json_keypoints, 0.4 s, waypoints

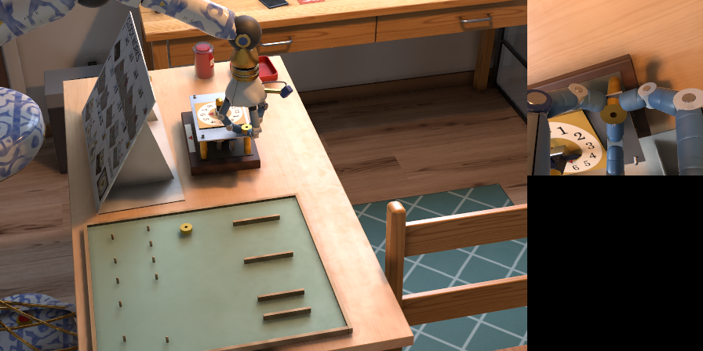R 678 -27 85, 0 0 -100, -75 -66 0, 18, tips 0 -18 131, 14 5 132, -15 9 132. Base. Camera 420 -1660 1183, 14 79 -59, 98 -19 -2
{"arm": {"points": [677.4, -27.3, 204.6, 691.8, -14.4, 84.7, 663.3, -39.1, 84.6], "thumb": [0.0, -17.6, 131.5], "index": [14.1, 4.9, 131.5], "middle": [-15.4, 9.4, 132.1]}, "base": [0.0, 0.0, 0.000]}

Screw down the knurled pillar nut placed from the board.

{"arm": {"points": [676.3, -26.4, 205.4, 688.0, -24.4, 85.4, 665.4, -28.6, 85.3], "thumb": [0.0, -11.3, 128.4], "index": [2.0, 3.0, 123.9], "middle": [-4.9, 2.7, 125.3]}, "base": [0.1, -0.1, 0.000]}
